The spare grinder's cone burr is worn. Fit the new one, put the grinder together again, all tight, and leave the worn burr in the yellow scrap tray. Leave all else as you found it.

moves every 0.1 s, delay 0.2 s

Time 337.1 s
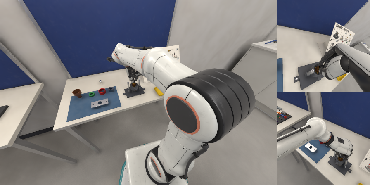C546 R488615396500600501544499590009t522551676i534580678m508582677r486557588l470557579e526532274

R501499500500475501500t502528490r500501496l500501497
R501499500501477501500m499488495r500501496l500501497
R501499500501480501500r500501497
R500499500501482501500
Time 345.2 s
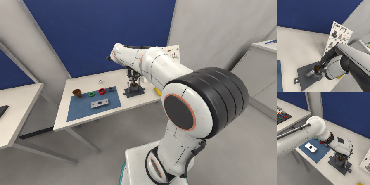C546 R488615397501600501549499587012t521549678i534581679m509583679r486557594l470555585e525532275

Rt502523492i498490496m499490495r500500496l501501496
Rt503529489i497487495m499486494r500500496
Rt502521493i498490497m499490496r500500496l501501496
R501499500500497500500t502519494i498492497r500500496l501501496
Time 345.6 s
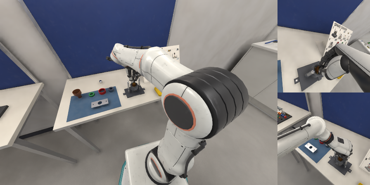C546 R488615396501600501549499587009t521550677i534580678m509583678r486558591l470556582e525532275

R501499499500491500500r500501496
R501499499500484501500m500491496r500501496l500501497
R501499499500478501500t501520493i498491497r500501496l500501497
R501499499500475500500t501523492i498489496m500489495r500501496l500501497
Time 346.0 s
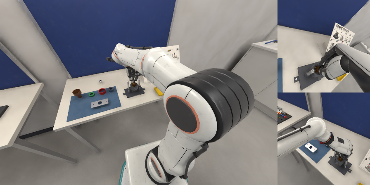C546 R488615396501600501544499590009t522551677i534580678m508582678r486558587l470557578e526532274

R501499499500475500500t501525490i497488495m500488494r500501496l500501497
R501499500501478501500t501526490i497487495m500487494
R501499500501480501500r499502498l500501498
R500499500500481501500r499502498
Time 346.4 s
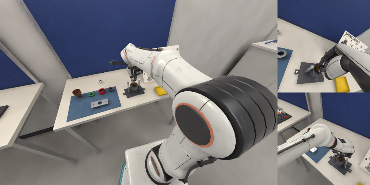C546 R488615396501600500506500600008t523551676i534579678m509582678r486559581l469559574e529532269

R500499500500483501500
R500499500500484501500
R500499500500484501500
R500499500500484501500
